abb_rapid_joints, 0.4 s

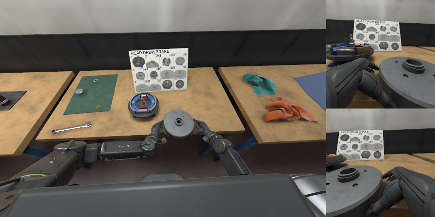R joints -24 24 -2 109 52 -22 17, 418 -206 16, 34 64 -69, 93 -30 19, 60, tips 13 -10 103, 13 89 104, 5 37 63, -8 33 56, -18 33 50. L joints 36 29 -96 103 -35 -59 145, 422 -31 14, 33 -64 -69, -94 -28 -19, 61, tips 13 11 103, 13 -88 104, 5 -36 62, -8 -34 56, -18 -33 50. Torso joints 784. Base. Head -3 54. Camera 124 -5 644, 58 -3 -81, -5 -100 0
T_ROB_R: MoveAbsJ [-24.1,23.8,-1.9,108.9,51.5,-21.9,17.0], vmax, fine, tool0;
T_ROB_R: g_MoveTo 60.2;
T_ROB_R: Set_thumb [12.8,-9.8,103.4];
T_ROB_R: Set_index [12.8,89.1,103.8];
T_ROB_R: Set_middle [5.2,36.9,62.8];
T_ROB_R: Set_ring [-8.5,33.5,55.8];
T_ROB_R: Set_little [-18.1,33.1,50.1];
T_ROB_L: MoveAbsJ [35.7,29.3,-95.8,103.4,-34.8,-59.0,145.0], vmax, fine, tool0;
T_ROB_L: g_MoveTo 61.1;
T_ROB_L: Set_thumb [12.7,11.3,103.0];
T_ROB_L: Set_index [12.7,-88.2,104.1];
T_ROB_L: Set_middle [5.3,-36.4,62.4];
T_ROB_L: Set_ring [-8.0,-33.8,55.7];
T_ROB_L: Set_little [-17.8,-32.8,49.9];
Set_torso [783.7];
Set_base [0.0,0.0,0.0];
Set_head [-2.9,54.4];

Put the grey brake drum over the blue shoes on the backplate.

T_ROB_R: MoveAbsJ [-24.0,23.6,-1.3,109.0,51.3,-22.3,17.5], vmax, fine, tool0;
T_ROB_R: g_MoveTo 45.3;
T_ROB_R: Set_thumb [23.4,-4.4,104.9];
T_ROB_R: Set_index [13.5,88.1,103.9];
T_ROB_R: Set_middle [5.4,36.5,63.5];
T_ROB_R: Set_ring [-8.5,33.9,55.5];
T_ROB_R: Set_little [-17.8,32.7,49.8];
T_ROB_L: MoveAbsJ [35.6,29.7,-95.4,103.9,-34.8,-59.1,145.3], vmax, fine, tool0;
T_ROB_L: g_MoveTo 45.8;
T_ROB_L: Set_thumb [21.6,6.7,104.6];
T_ROB_L: Set_index [12.7,-89.1,103.8];
T_ROB_L: Set_middle [5.7,-36.8,62.1];
T_ROB_L: Set_ring [-8.0,-33.8,55.8];
T_ROB_L: Set_little [-17.7,-32.8,50.0];
Set_base [0.2,0.2,0.0];
